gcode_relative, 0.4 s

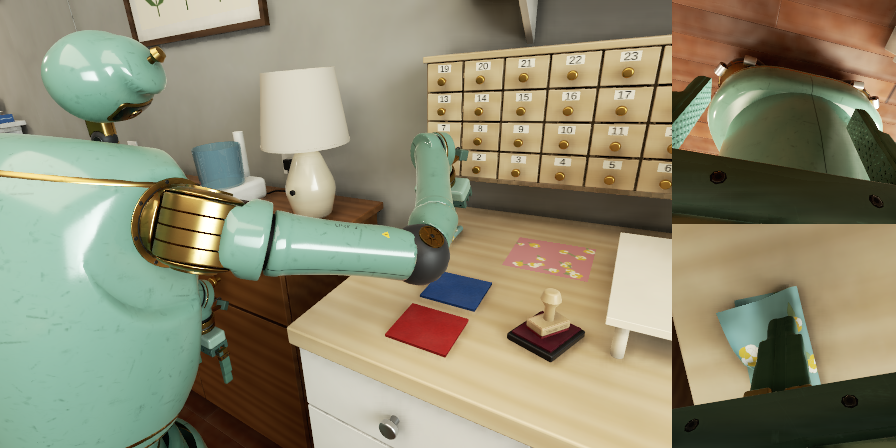R 718 -351 843, 47 -2 -88, -2 -100 1, 0. L 286 88 535, 0 0 -100, 0 -100 0, 110. Camera -144 -673 1212, 73 57 -37, 58 -81 -9

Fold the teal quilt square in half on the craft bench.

T1 G91 G1 X8.2 Y-8.6 Z-17.1 A0.4 B-0.2 C0.1 S0.3
T2 G91 G1 X-0.1 Y0.0 Z0.0
